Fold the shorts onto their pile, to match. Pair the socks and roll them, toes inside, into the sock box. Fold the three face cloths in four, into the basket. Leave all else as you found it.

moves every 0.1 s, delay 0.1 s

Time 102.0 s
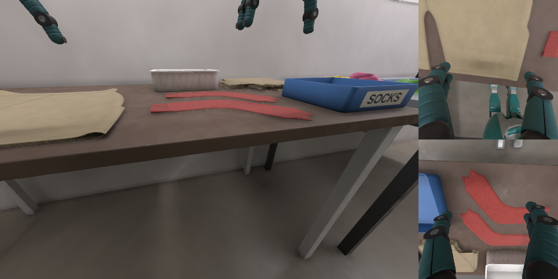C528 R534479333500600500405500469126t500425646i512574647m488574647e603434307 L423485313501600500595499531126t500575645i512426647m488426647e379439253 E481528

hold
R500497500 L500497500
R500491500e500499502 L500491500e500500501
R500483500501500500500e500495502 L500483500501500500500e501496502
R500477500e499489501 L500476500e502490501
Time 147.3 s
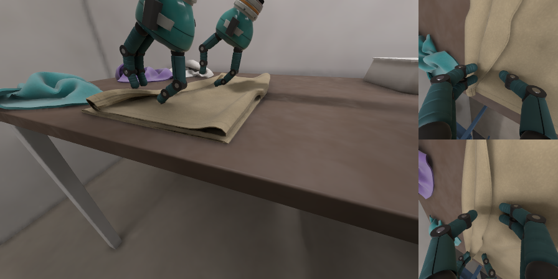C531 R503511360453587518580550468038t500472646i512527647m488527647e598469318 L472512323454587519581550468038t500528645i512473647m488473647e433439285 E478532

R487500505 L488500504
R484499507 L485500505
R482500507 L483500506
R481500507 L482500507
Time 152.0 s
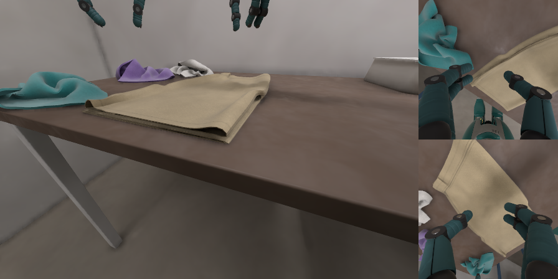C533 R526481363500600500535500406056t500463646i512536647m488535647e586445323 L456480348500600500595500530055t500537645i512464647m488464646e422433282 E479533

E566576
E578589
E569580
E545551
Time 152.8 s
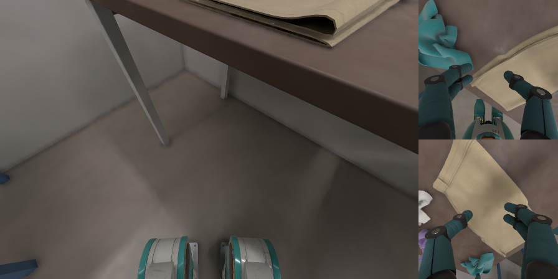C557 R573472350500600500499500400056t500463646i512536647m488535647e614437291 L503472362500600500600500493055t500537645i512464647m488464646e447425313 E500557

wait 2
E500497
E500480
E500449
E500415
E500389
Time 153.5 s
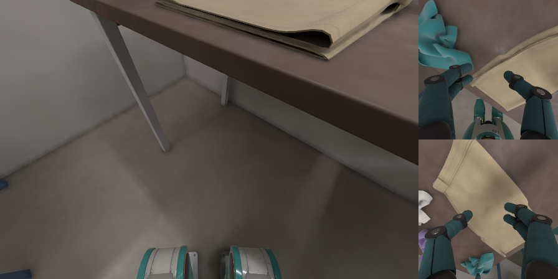C550 R573474348500600500499500400056t500463646i512536647m488535647e614439289 L503474360500600500600500493055t500537645i512464647m488464646e447427311 E500550

E500379
E500388
E500413
hold
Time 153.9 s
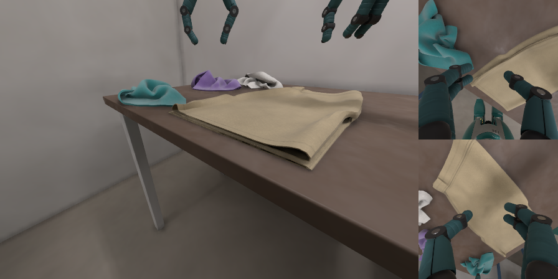C522 R573485343500600500500500400056t500463646i512536647m488535647e614449285 L502485355500600500600500494055t500537645i512464647m488464646e447437305 E500522

hold
hold
hold
hold
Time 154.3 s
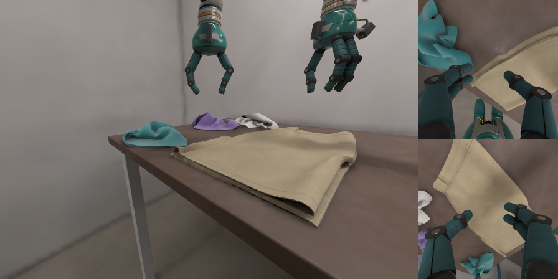C515 R572488343500600500500500400056t500463646i512536647m488535647e614452284 L502488355500600500600500494055t500537645i512464647m488464646e447440304 E500515

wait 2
B500500499
B502502492
B505504481
R500500501 B509506469
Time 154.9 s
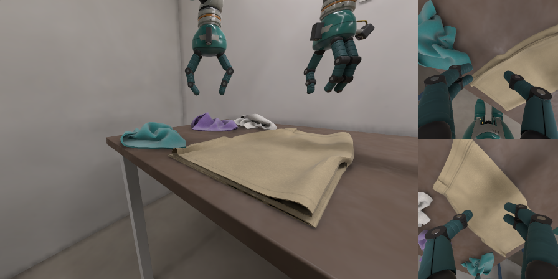C515 R572488343500600500500500400056t500463646i512536647m488535647e614452285 L502488355500600500600500494055t500537645i512464647m488464646e447440305 E500515

B512508458
B514510448
B516511439
B518512432
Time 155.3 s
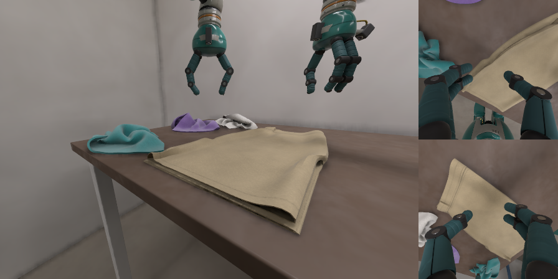C515 R572488343500600500500500400056t500463646i512536647m488535647e614452284 L502488355500600500600500494056t500537645i512464647m488464646e447440305 E500515

B520514427
B521514424
B522514422
B522514422
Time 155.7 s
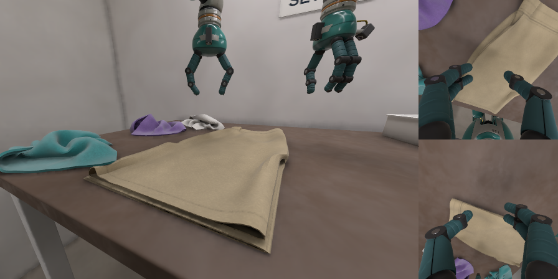C515 R572488343500600500500500400056t500463646i512536647m488535647e614452284 L502488355500600500600500494056t500537645i512464647m488464646e447440305 E500515

B520514426
B519513429
B518512436
B515511444
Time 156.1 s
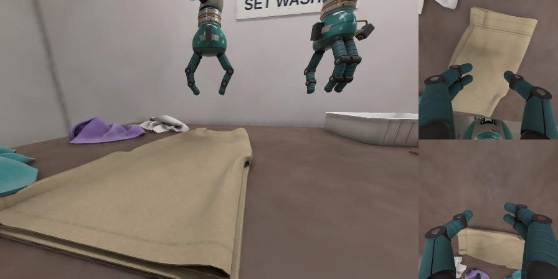C515 R572488343500600500500500400056t500463646i512536647m488536647e614452284 L502488355500600500600500494056t500537645i512464647m488464646e447440305 E500515

B513509453
B510507462
B507505474
B503502486
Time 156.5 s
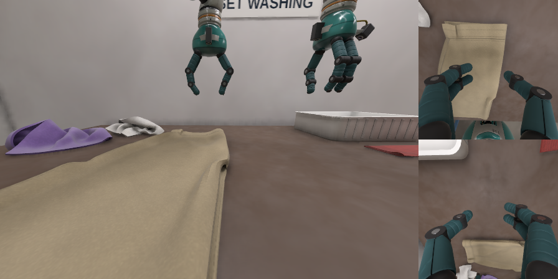C515 R572488343500600500500500400056t500463646i512536647m488536647e614452284 L502488355500600500600500494056t500537645i512464647m488464646e447440304 E500515

hold
hold
hold
hold
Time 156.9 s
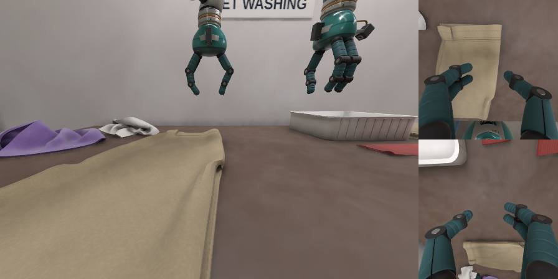C515 R572488343500600500500500400056t500463646i512536647m488536647e614452284 L502488355500600500600500494056t500537645i512464647m488464646e447440305 E500515

R497501502 L499501501500493500500
R493502503t500501500i500499500e495497504 L497501501500485500500
R487503505e492496506 L494502502500482500500
R481504508e488499510 L492504503500482500500
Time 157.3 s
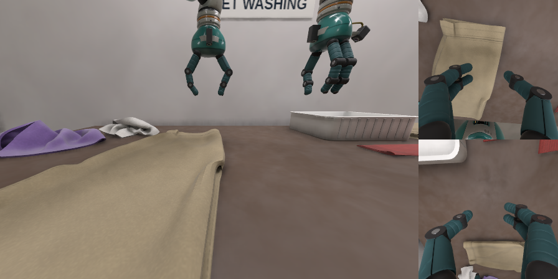C515 R569489344500600500500500400055t500463646i512536647m488536647e612452286 L500488355500600500599500512056t500537645i512464647m488464646e446440304 E500515

R475507510e483504515 L490506505500482500500
R471507512m500499500 L488505506500482500500m500501500
R467509514 L486507506500482500500
R465509515 L485508507500482500500
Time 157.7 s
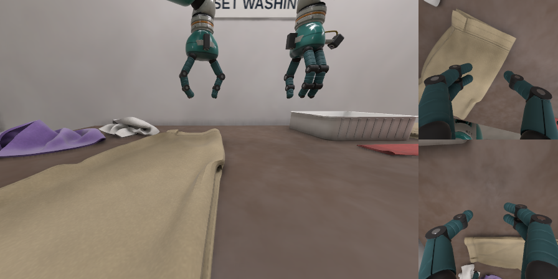C515 R557492349500600500500500400054t500464646i512535647m488535647e603453293 L495491357500600500592500538055t500537645i512464647m488465647e443441305 E500515

R462510516 L483509508500483500500
R461511516t500501500i500499500 L482509508500483500500t500499500i500501500
R461512516 L482510508500482500500
R462511516 L481511509500482500500
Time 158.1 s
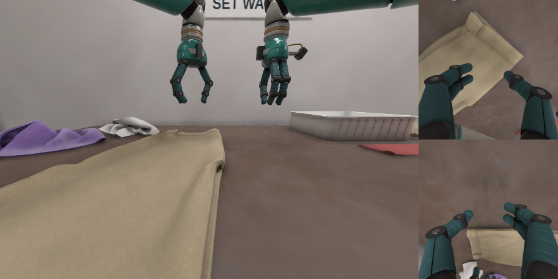C515 R541496356500600500500500400054t500464646i512535647m488535647e588455301 L488495361500600500579500561055t500536645i512465647m488465647e438443305 E500515

R463511516500501501500 L481511509501482500500
R464512515t500501500i500499500m500499500 L481511509501482500500
R468512513 L482512509500482500500
R471511511 L482512509500482500500t500499500i500501500
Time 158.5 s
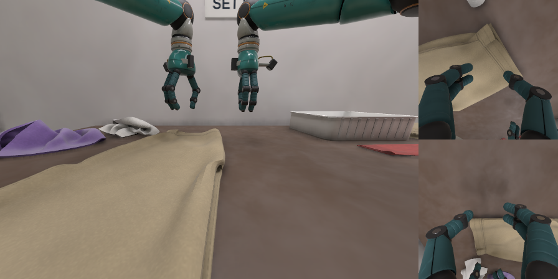C515 R525501363500600499499499400052t500465646i512534647m488534647e572457306 L480500365500600500559500580054t500536645i512465647m488465647e434446306 E500515

R474510510501500500500 L483512508500483500500
R475510510 L484512508500483500500
R475510510502500500500 L485513507500482500500
R475511509 L487513507500482500500
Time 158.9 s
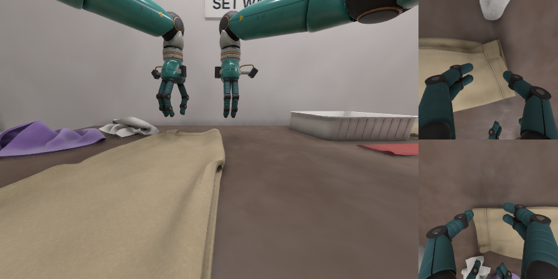C515 R514506367500600500499500400052t500465646i512534647m488534647e558458307 L473505369500600500536500593053t500535645i512465647m488465647e432449306 E500515

R477511508502500500500 L489512506500483500500m500501500
R480512508 L492513505500482501500
R485512506502500500500 L494512504501482501500
R490512504 L497512503501484500500
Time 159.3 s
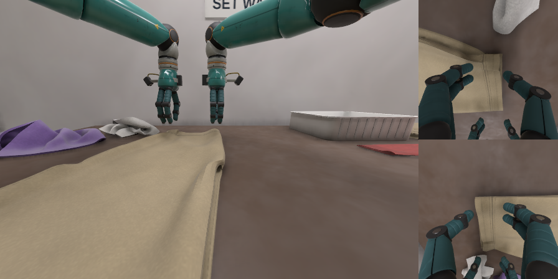C515 R506511370500600502499502400052t500465646i512534647m488534647e546460306 L469511371500600500510500599053t500535645i512466647m488465647e431451306 E500515

R496513503 L498512503499490500500
R498513502 L500513502498496500500
R500509502499500500500 L500509501
hold
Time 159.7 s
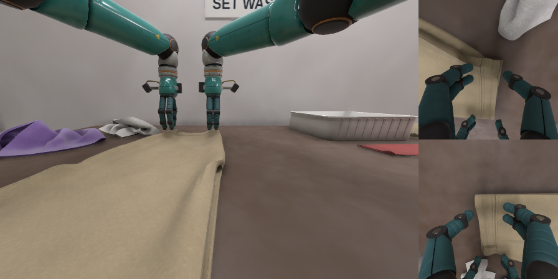C515 R505516371500600502499502400052t500465646i512534647m488534647e543462306 L468515372500600498500502600053t500535645i512466647m488465647e432454307 E500515

hold
hold
R501504501 L500504501499500500500
R500508501 L500508501
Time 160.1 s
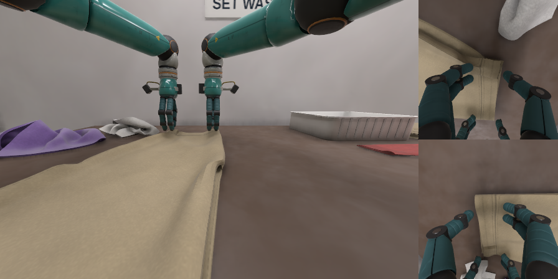C515 R505516372500600502499502400052t500465646i512534647m488534647e542462306 L468516372500600498501502600053t500535645i512466647m488465647e433455307 E500515

R500510501499500500500 L500510501498501500500
R500509501 L500510502498501500500
R500509501499500500500 L501510502498500500500
R500509501 L500509502
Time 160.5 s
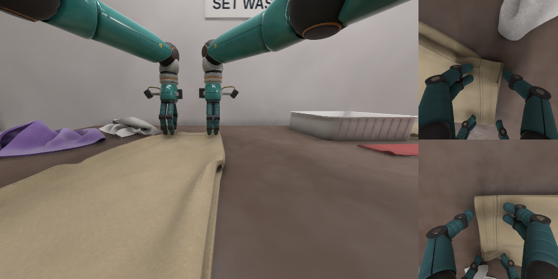C515 R505520372500600501499501400052t500465646i512534647m488534647e539464305 L468520372500600495501505600053t500535645i512466647m488465647e436458308 E500515

R500509501499500500500 L500510501498500500500
R500509501 L500510501
hold
R500504501 L500505500
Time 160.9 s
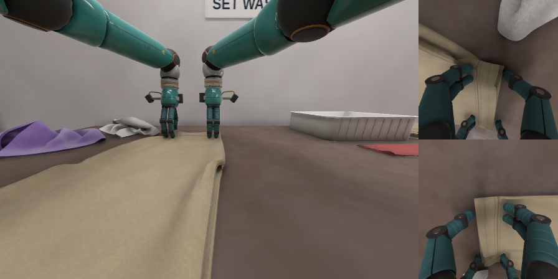C514 R505523372500600500499500400051t500465646i512534647m488533646e535465304 L468523373500600494501506600052t500535645i512465647m488465647e439460308 E500515

hold
hold
R500504501500500500500 L500504499499500500500t500498501i500503500m500503500
R500504500499500500500t500505499i500497500m500497500 L500504498t500496500i500504500
R500503499t500504499 L500504497t500488498i500509499m500509499
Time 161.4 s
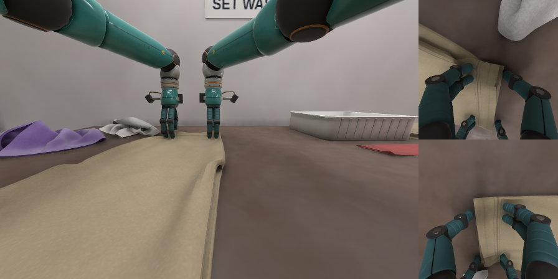C515 R505523372500600499499499400050t500466646i512533646m488532646e534465304 L468523373500600494501506600052t500535646i512466647m488466647e438460308 E500515

R499503498499500500500t500506499i500496500m500496500 L500505496t500484497i500511498m500511498
Rt500512497i500490498m500491498 L500504497498500500500t500479494i500517496m500517496
R500503499499500500500t500504501i500496501m500496501 L500503498t500479493i500519495m500519495
R500503499t500502500i500498500m500498500 L500503498i500517496m500516496
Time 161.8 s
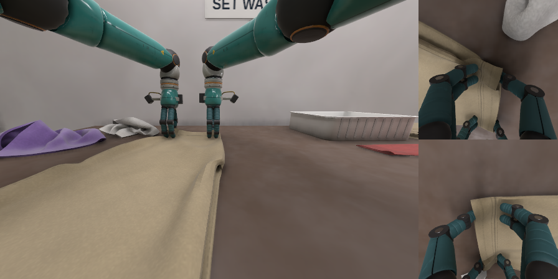C515 R505523371500600497499497400033t500476644i512526645m488526645e535465304 L469523371500600492501508600017t500514641i512480644m488481644e438460308 E500515

R500502498499500500500t500510498i500492499m500492499 L499502498t500492499i500510499m500510499
R500503498t500520493i500484496m500484496 L499501498t500500502i500504501m500504501
R500502498499500500500t500522492i500483496m500484496 L499501499t500501502i500502501m500502501
R500502498499500500500t500516494i500485496m500485496 L499502498t500503502i500499501m500499501
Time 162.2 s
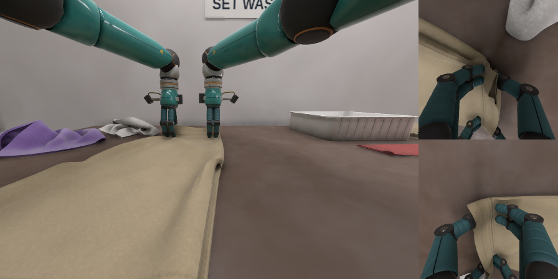C515 R505523369500600496499496400006t500490640i512514643m488514643e537466304 L469523370500600492501508600008t500512642i512487644m488487644e436460308 E500515

R500502498499500500500t500506499i500492499m500492499 L499502498499500500500t500507503i500495502m500495502
R500501499499500500500t500500503i500497501m500497501 Lt500509503i500492503m500492503
Rt500497503i500500501m500500501 L500502499t500508503i500492503m500492503
Rt500497503i500501502m500501502 Lt500508503i500493503m500493503
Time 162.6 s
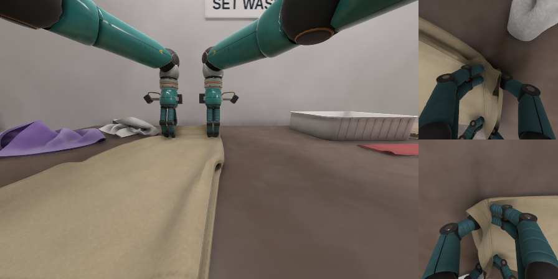C515 R505523369500600495499495400002t500491642i512511644m488510644e536466304 L469523370501600491501509600019t500518644i512482645m488482645e435460308 E500515

Rt500497502m500502502 Lt500507502i500494502m500494502
Rt500497502i500502502m500503502 Li500495502m500495502
Lt500506501i500495501
Rt500498501 Lt500506501m500496501
Rt500498501
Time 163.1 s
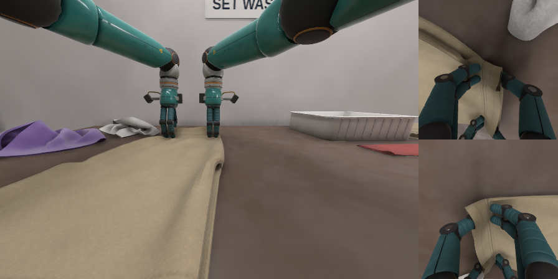C515 R505523369500600495499495400007t500487644i512511645m488511645e536466304 L469523370501600491501509600029t500523645i512477647m488478647e435459308 E500515

Ri500503501
Rm500503502 Lm500498500
Rt500499501 Lt500502501i500501500m500501500
Rt500501500i500501501m500502501 Lt500495499i500505499m500505499
Rt500508497i500496499m500496499 L499505499t500487496i500511497m500511497
R500502499t500516492i500489496m500490496 L499505498t500479492i500517494m500517494
R500502498t500520489i500485494m500486494 L499504497t500479491i500517494m500517494
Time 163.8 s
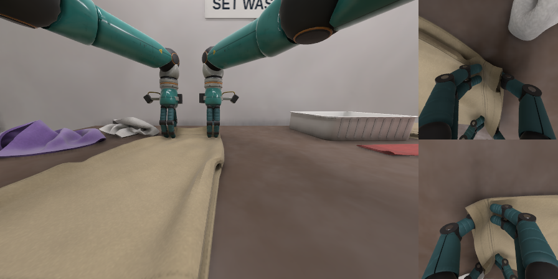C515 R505523369500600495499495400002t500491643i512510645m488509644e537466305 L469523369501600491501509600010t500513642i512486644m488486644e435459308 E500515

R500502498t500517491m500487494 L499503496t500485493i500513495m500514495
Rm500488495 L499502497t500488495i500511497m500512496
L499502497
hold
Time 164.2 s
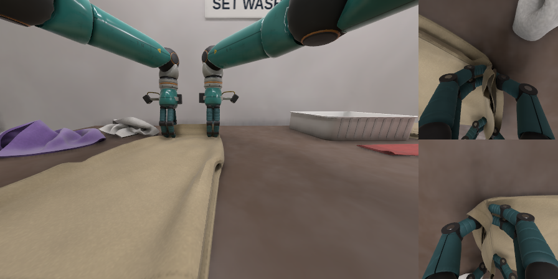C515 R505523368500600495499495400000t500492642i512508644m488508644e540466305 L469523368500600491501509600002t500510641i512490644m488490644e432459308 E500515

Lt500486494i500511496m500512496
L499503500i500512496
hold
Lt500485493m500512495
R500502499 L499502499i500512495m500513495
R500496495501500500500 L499497495502500501500
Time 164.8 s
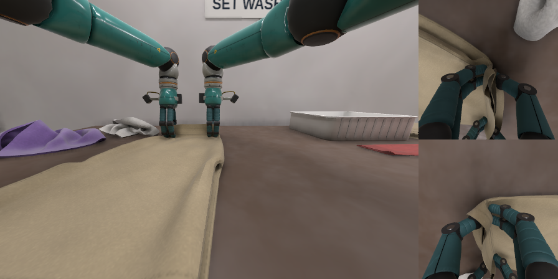C515 R504523368500600495499495400000t500492642i512508644m488508644e540466305 L469523367501600491501509600002t500510642i512490644m488491644e432459308 E500515

R500490491502500500500 L499491491504500501500i500513495
R501486488503500500500 L500487489504500500500t500484492
R501484488503500500500m500488495 L500485489504500499500m500513494e481484494
R501484489503500500500 L500484489504500499500i500513494e482483493
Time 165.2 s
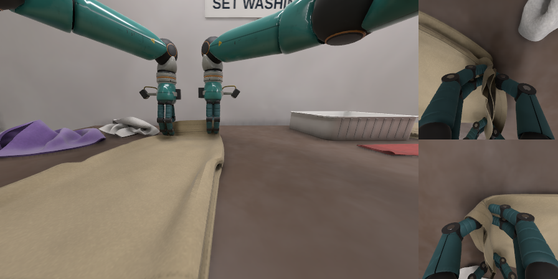C515 R505518364500600499499499400000t500493642i512508644m488508644e553464307 L469518363500600497501503600001t500509642i512491645m488491645e424453305 E500515

R500485489503500500500i500487495 L499485489504500500500m500514494
R500485489503500500500t500516492 L499485489504500500500
R500485489503500500500 L500486489504500500500
R500485489503500500500i500487494 L500485489504499500500
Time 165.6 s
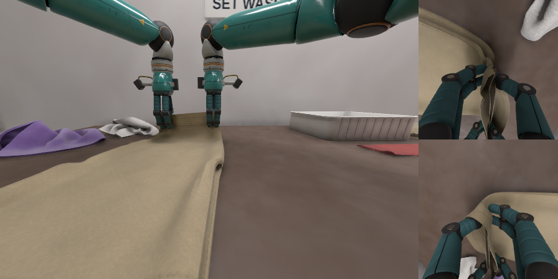C515 R504511359500600504499504400000t500493643i512508645m488508644e560462307 L468512359500600504501496600001t500509643i512491645m488491645e417447302 E500515

R500486490502500500500m500487494 L500486490503499500500t500483492
R500491494501500500500t500517491i500486494 L500491494502500500500
Li500514494
hold
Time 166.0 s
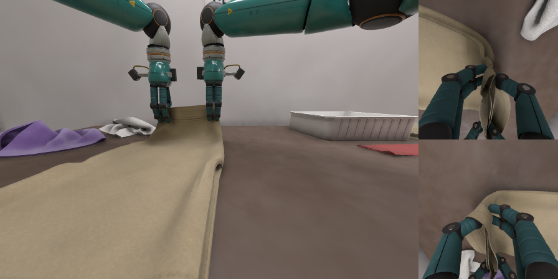C515 R504507356500600507499507400000t500493643i512508645m488508644e563460307 L468508356500600507501493600001t500509643i512491645m488491645e414444300 E500515

hold
Lt500483491
L500500499m500515493
R500498498502500500500 L500498498501500500500
R501495495503500500500 L500495495502500500500
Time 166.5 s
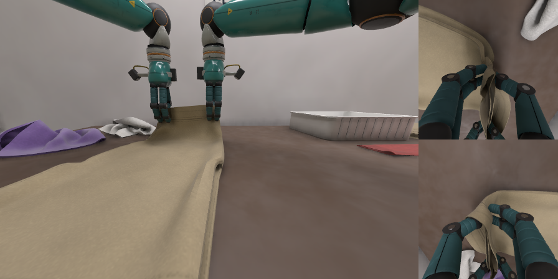C515 R504507356500600507499507400000t500493643i512508645m488508644e564460307 L468508356500600507501493600001t500509643i512490645m488491645e414444300 E500515

R501490491503500500500 L500490491503500500500
R500485487503500500500 L499485488503500500500
R500481484503500500500 L499480485503500500500
R500478481503500500500 L500477482503500500500
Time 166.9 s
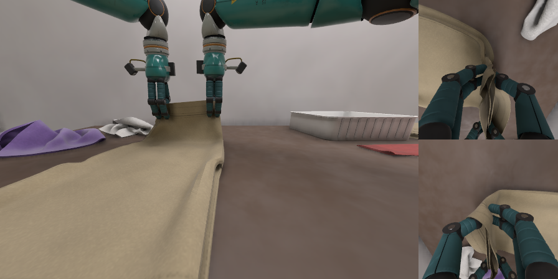C515 R504502352500599512499512401000t500493643i512508645m488508644e568457306 L468503352500599512501488599001t500509643i512490645m488491645e409440297 E500515

R500475479503500500500 L500475480503500500500
R500472478503500500500 L500472479503500500500
R500470477503500500500 L500470478503500500500e490481486
R501468477503500500500e507477495 L500469477503500500500e495487491
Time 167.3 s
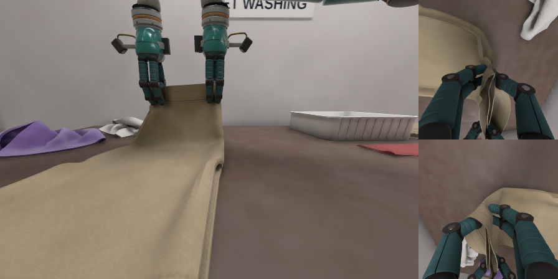C515 R504491343500599517499517401000t500493643i512508645m488508644e572451305 L468491343500599517501483599001t500509643i512491645m488491645e405433292 E500515

R500468477502500500500e506472493 L500468477503500500500e492483486
R500468478502500500500e504471492 L500468479503500499500
R500469479502500500500e505470490 L500467481503500500500
R501469481503500500500e503472490 L500469482502500500500
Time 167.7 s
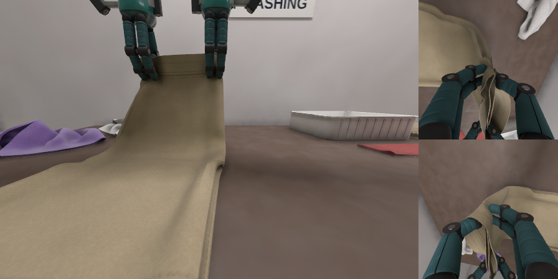C515 R504477334500598521499521402000t500493643i512508645m488508644e575438301 L468477334501598522501478598001t500509643i512491645m488491645e401426286 E500515

R500471484503500500500e502475490 L500471485502500500500
R500472487503500500500e501473488 L500472487503500500500
R500474489503500499500e500476489 L500474490504500500500
R500474491504500499500 L500474492504500500500
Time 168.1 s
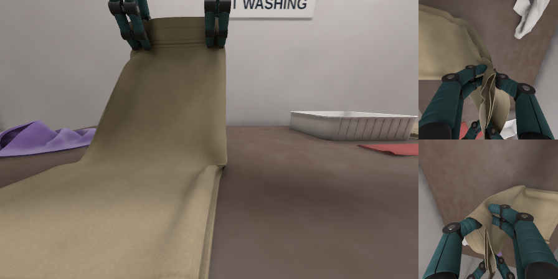C515 R504465327500596526499526404000t500493643i512508645m488508644e575427297 L468465327500596526501474596001t500509643i512491645m488491645e400421282 E500515

R500474492504500500500 L500474493504500500500
R500474493504500500500 L500474493504500500500
R500474493504500500500 L500473493504500500500
R500474493504500500500 L500473493504500500500
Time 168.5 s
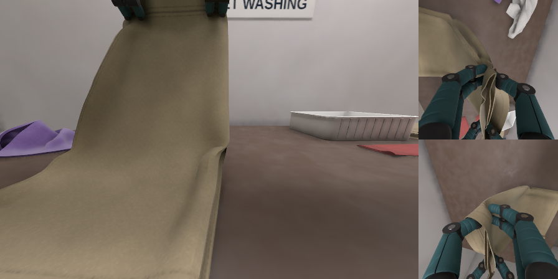C515 R504454324500595532499532405000t500493643i512508645m488508644e574421294 L468454324501595532501468595001t500509643i512491645m488492645e400417279 E500515

R500473493505500500500 L500473493504500500500
R500473494505500500500 L500473493505500500500
R500474494504500500500 L500473494505500500500
R500475494504500500500 L500474495504500500500
